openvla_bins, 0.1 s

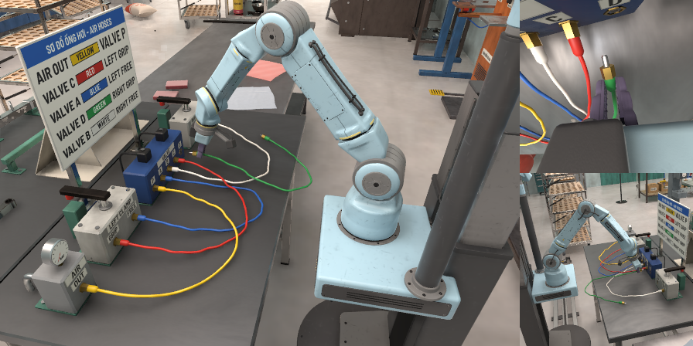R -187 -62 1182, -26 76 59, 19 -56 80, 13. Base. Camera 692, 0 -82 -58

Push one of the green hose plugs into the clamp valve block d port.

123 128 132 127 128 129 0 128 128 128
